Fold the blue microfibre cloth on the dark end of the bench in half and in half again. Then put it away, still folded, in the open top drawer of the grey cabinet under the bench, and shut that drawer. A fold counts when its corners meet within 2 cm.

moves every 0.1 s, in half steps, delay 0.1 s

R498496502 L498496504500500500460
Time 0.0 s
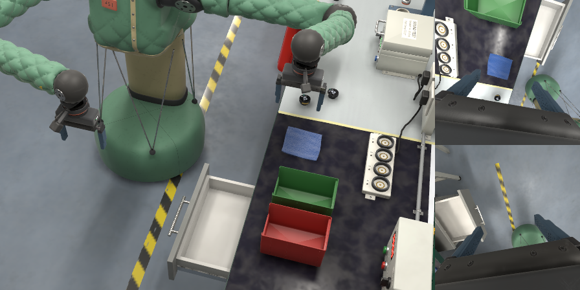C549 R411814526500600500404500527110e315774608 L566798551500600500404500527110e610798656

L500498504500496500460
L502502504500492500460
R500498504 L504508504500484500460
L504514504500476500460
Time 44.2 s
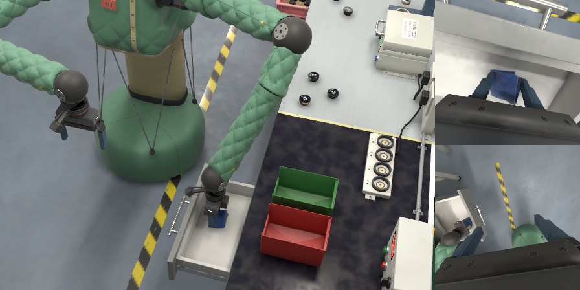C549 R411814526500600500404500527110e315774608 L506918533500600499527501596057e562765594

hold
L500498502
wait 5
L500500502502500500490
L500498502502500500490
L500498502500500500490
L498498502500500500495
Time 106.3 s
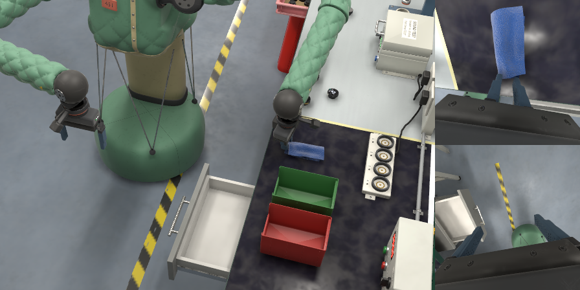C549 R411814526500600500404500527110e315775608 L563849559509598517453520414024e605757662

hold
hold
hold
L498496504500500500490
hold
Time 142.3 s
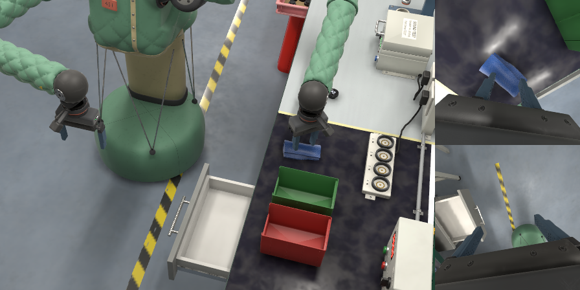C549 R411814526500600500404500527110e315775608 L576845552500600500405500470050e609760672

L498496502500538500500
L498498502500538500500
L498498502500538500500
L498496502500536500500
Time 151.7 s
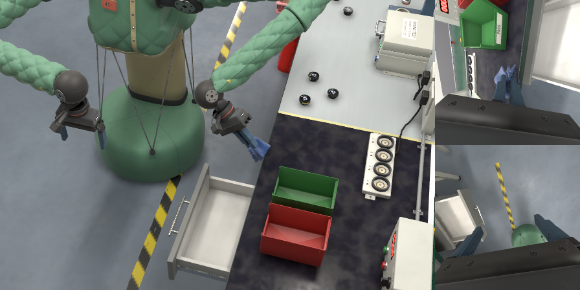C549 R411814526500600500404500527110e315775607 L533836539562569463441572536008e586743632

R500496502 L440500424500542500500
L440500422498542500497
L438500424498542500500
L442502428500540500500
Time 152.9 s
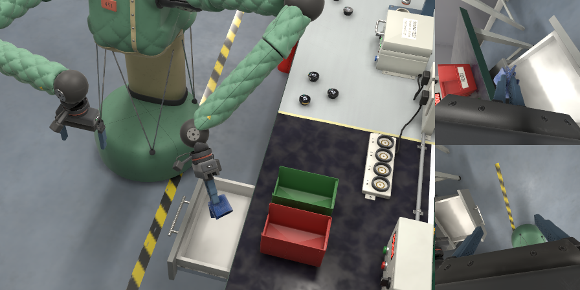C549 R411814526500600500404500527110e315775607 L507863503529570435471572563008e568751606

L504602492
L504584496
L504562496
L500530500
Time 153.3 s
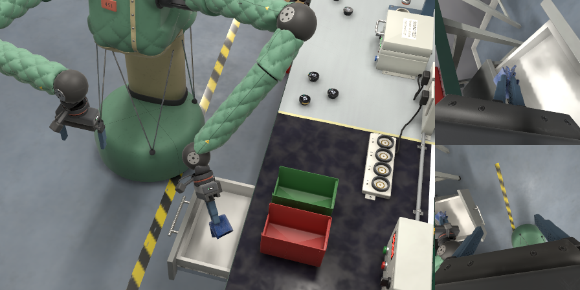C549 R411814526500600500404500527110e315775608 L508883502529570435471572563008e564760598

hold
L498496502
hold
hold
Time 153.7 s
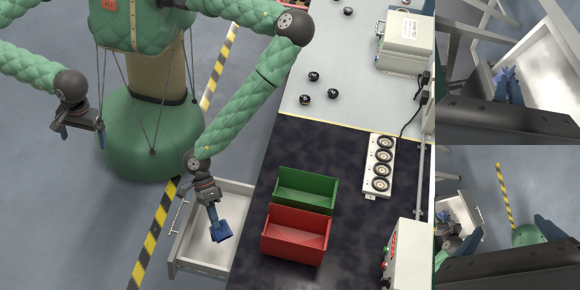C549 R411814526500600500404500527110e315775608 L508886501529570434471572563008e563761597

hold
L500496500
L498496500
hold
hold
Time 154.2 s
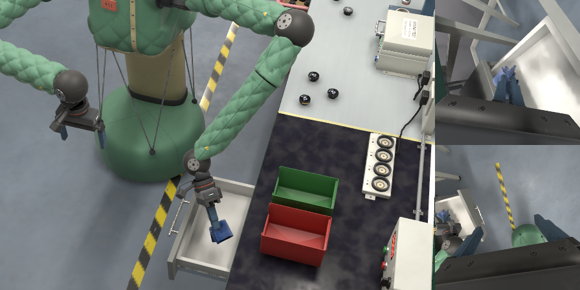C549 R411814526500600500404500527110e315775607 L508886501529570434471572563008e563761597

hold
L512508496496506498500
L526522493492510496500e494520488
L538536489490514496500e488518484
L540540487488514494500
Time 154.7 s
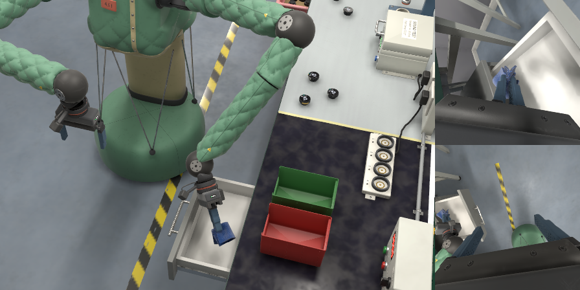C549 R411814526500600500404500527110e315775607 L511890500527567431475574562008e564763597

L540542485488514494500
L536542485490514496500e496538486
L526538485492510498500e469524469
L513532482e463522465
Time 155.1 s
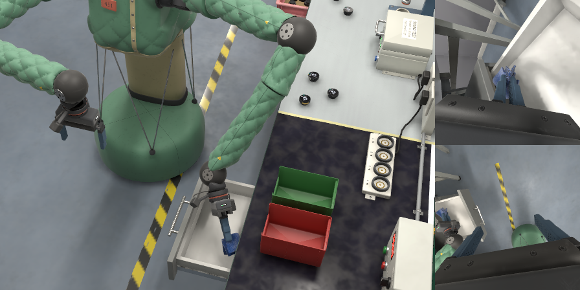C549 R411814526500600500404500527110e315775608 L519900496522561424483579558008e563768595

L506532484498500498500e461526463
L506534484498500498500e435512450
L502528494e414492443
L498520506e415488449
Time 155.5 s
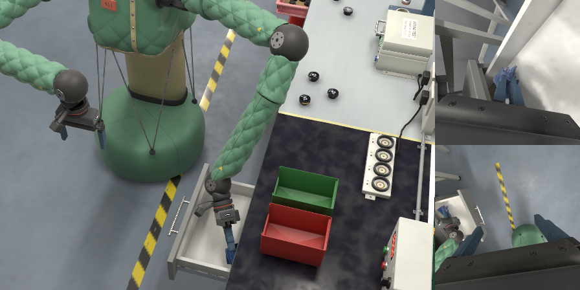C549 R411814526500600500404500527110e315775608 L521908492522559422484581557008e553768588

L495512520e443498466
L493506528e471506481
L493506530502500500500e492512492
L493506530506500500500e500514496
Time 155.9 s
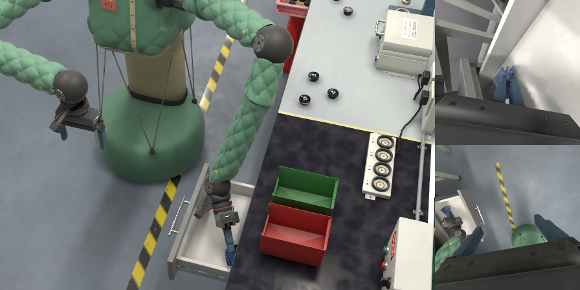C549 R411814526500600500404500527110e315775607 L520911496522559423484580557008e548766585

R500498502 L491506530508500502500e498510496
L489506530510500502500
L491506530512500502500
R498496502 L493506528512500502500
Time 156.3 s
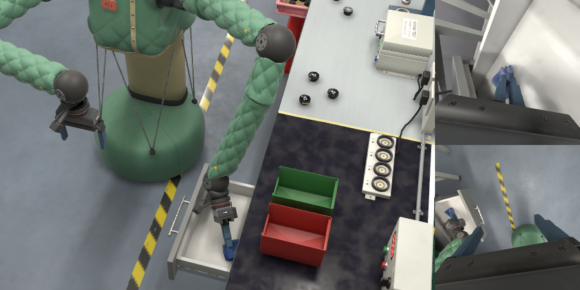C549 R411814526500600500404500527110e315775607 L518913502521565427483576562008e548765586

L495502518
hold
L500496502502500500500
hold
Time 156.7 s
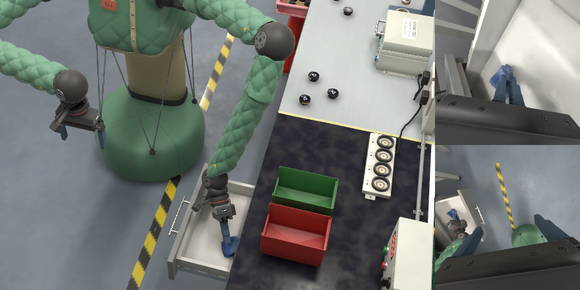C549 R411814526500600500404500527110e315775607 L517914505520568429482574565008e548764586

hold
L500496502500500500528
hold
hold
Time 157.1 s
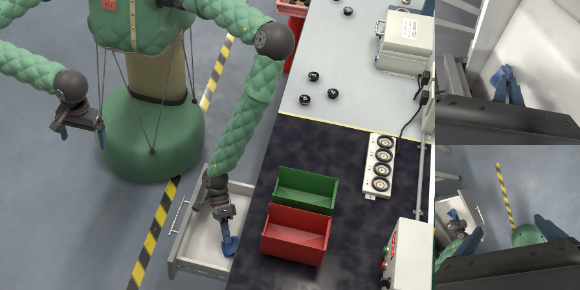C549 R411814526500600500404500527110e315775607 L518914505520568430481573565019e548764586

hold
hold
hold
L498494504
L493488520
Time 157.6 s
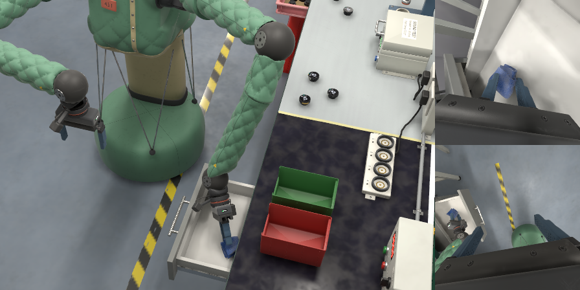C549 R411814526500600500404500527110e315775607 L518914505520568430481573566036e548764586

L489480536504500500500
L491472534514500504500e500476508
L493468520526500507500e500466512
L498464508534500509500e480454505
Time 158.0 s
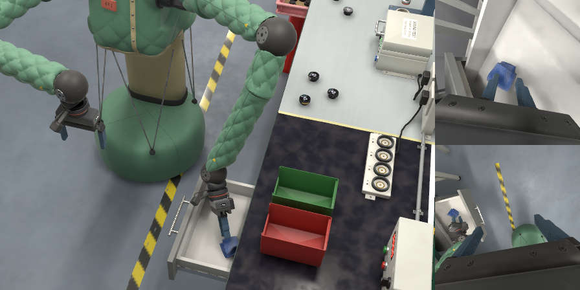C549 R411814526500600500404500527110e315775608 L516911511519573435480568570036e550757590

L496464500536500511500e452444495
R498498502 L494464498532494513500e432444484
L492470500528486511500e425454478
L492474502520478513500e441474480
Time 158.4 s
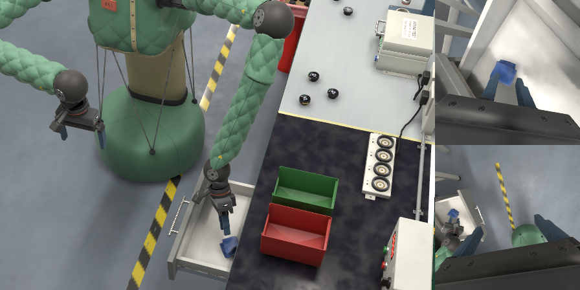C549 R411814526500600500404500527110e315775607 L515905511514588454473548584036e542745590

L492480504514470512500e472496487
L494486508514466512500e502516494
L492486508514466512500e524528499
R500498504 L492488508512468510500e542542503
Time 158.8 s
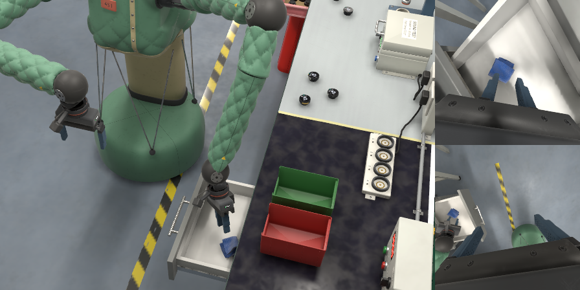C549 R411814526500600500404500527110e315775607 L514901511514594467451535580036e543744591

L490486508512466510500e548548505
L490486508512466512500e536544503
R498496502 L488486508512466512500
L486486508512466512500
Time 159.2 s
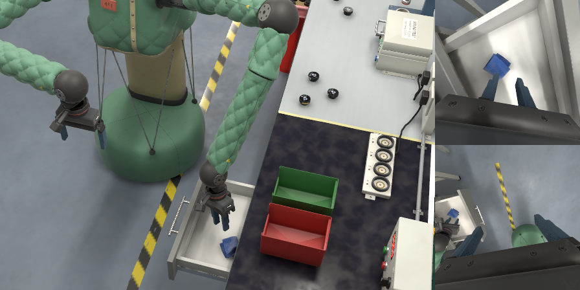C549 R411814526500600500404500527110e315775608 L512899512512597479430523568036e551749594

L486486508512468510500
L486484508512466512500
L488486508512466512500
L488486508512466512500
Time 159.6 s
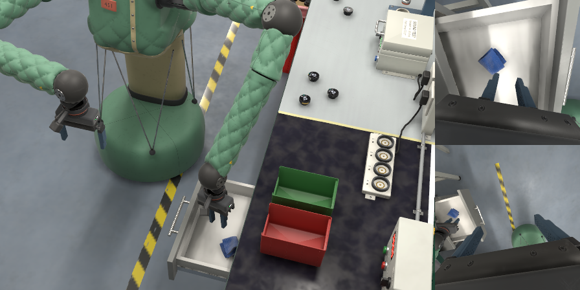C549 R411814526500600500404500527110e315775608 L509897514507599490414511550036e554751595

L488486506512468510500
L488486506510474508500
L492488506506480508500
L494492504504488504500
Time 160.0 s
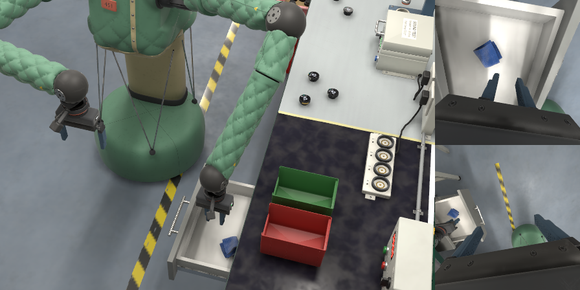C549 R411814526500600500404500527110e315775608 L506895515502600499405502531036e557753595

L498494502
L498496502500500500500
L500496502
L500496502500500500540
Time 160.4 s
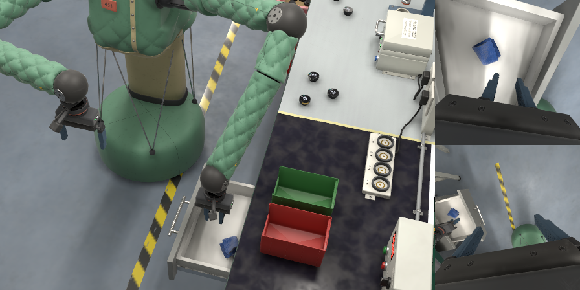C549 R411814526500600500404500527110e315775608 L506895515500600500404500528036e557754595

L500496502500500500540
L500496502500500500540
L500496502500500500529
hold
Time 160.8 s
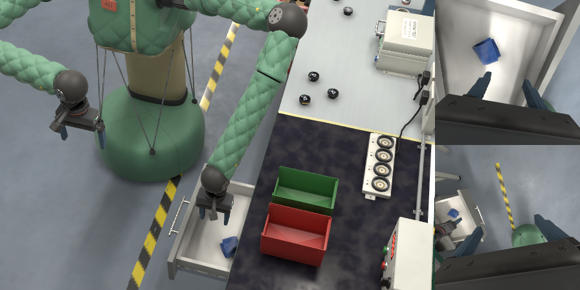C549 R411814526500600500404500527110e315775608 L506895515500600500404500528085e557754595

hold
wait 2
R500502502 L498500502
R500514502e512524494 L498514502e486528486
R498532502e512542494 L500530502e488546488
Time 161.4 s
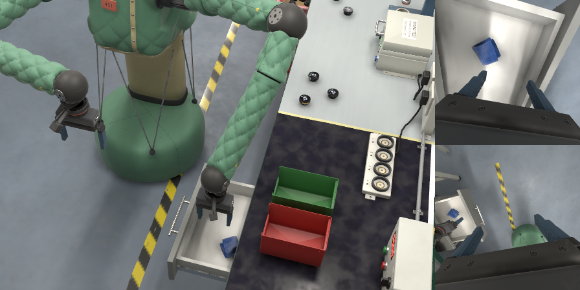C549 R411816526500600500404500527110e315776607 L506896515500600500404500528086e556755595

R498546502e510556494 L500544502e492560488
R498546502e510556492 L500546502e492560486
R500542504e510552494 L500542502e490556486
R500530504e512546494 L500528502e494550492
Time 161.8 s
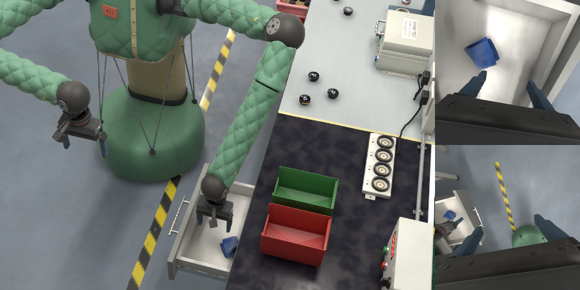C549 R411826526500600500404500527110e315786607 L506906515500600501404500528086e556764594

Re514532494 L498512502e496538494
R498498502
hold
hold
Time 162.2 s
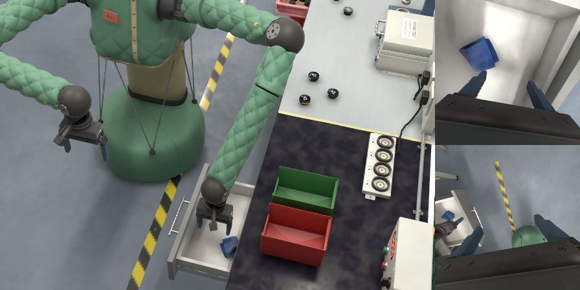C549 R411828526500600500404500527110e315788608 L506908515500600500404500528086e556767595

hold
L502498500500506498510
L504496498502512496500
L506496494504520494500
